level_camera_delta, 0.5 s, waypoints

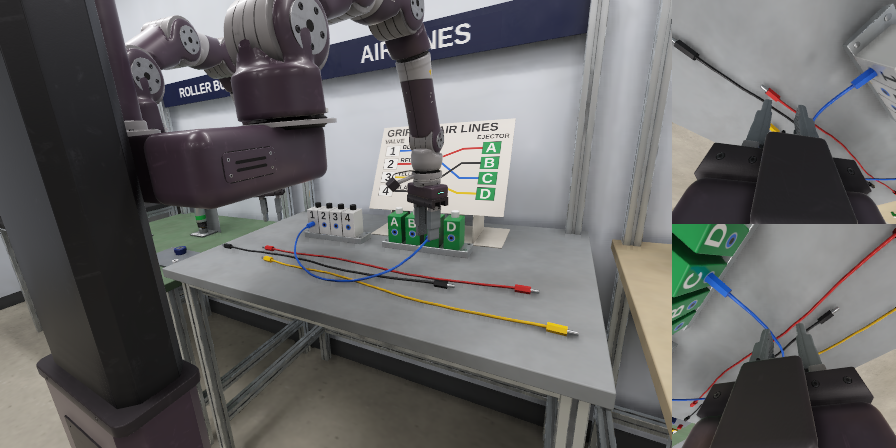R 204 273 804, 0 100 1, 41 1 -91, 35. L -232 272 1082, 1 100 -1, 100 -1 -1, 35. Base. Camera 1200, -2 28 96, 100 8 0

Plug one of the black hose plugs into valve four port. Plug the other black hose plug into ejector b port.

R498513471499572500500 L401523515499428501500 B500500500
